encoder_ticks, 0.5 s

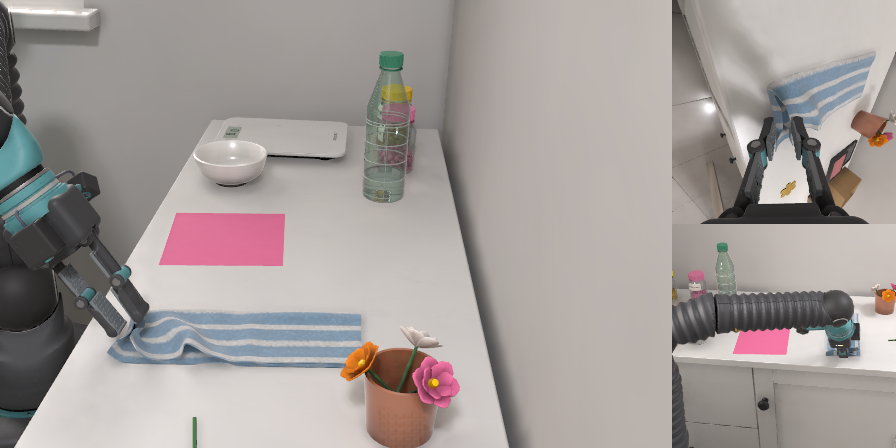R joints 66 -3 100 32 67 -164, 361 -385 30, 57 -7 -82, 82 2 57, 20. Torso joints 149. Camera 595 -1049 460, -3 90 -43, 100 5 3
2794,2016,3183,2417,2805,178,20,149

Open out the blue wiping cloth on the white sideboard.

2642,2152,2888,2122,3052,625,29,149
